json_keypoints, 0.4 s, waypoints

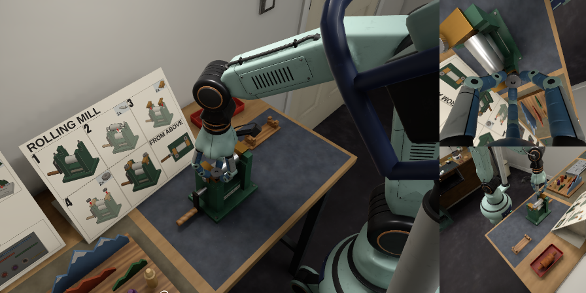R 360 101 180, 0 0 -100, -34 94 0, 27, tips 0 -21 147, 19 11 147, -19 11 147. Base. Camera 47 519 820, 40 -56 -73, -81 -59 0
{"arm": {"points": [359.4, 100.1, 299.9, 368.0, 78.3, 179.8, 351.8, 122.8, 179.9], "thumb": [0.0, -20.6, 147.4], "index": [19.1, 11.4, 146.7], "middle": [-18.9, 11.2, 146.9]}, "base": [0.0, 0.0, 0.000]}

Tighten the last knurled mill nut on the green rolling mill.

{"arm": {"points": [359.3, 100.4, 300.0, 354.0, 87.9, 179.9, 365.6, 113.6, 180.0], "thumb": [0.0, -0.9, 137.4], "index": [-3.7, -1.4, 133.6], "middle": [4.1, -2.7, 132.9]}, "base": [-0.2, -0.1, 0.000]}
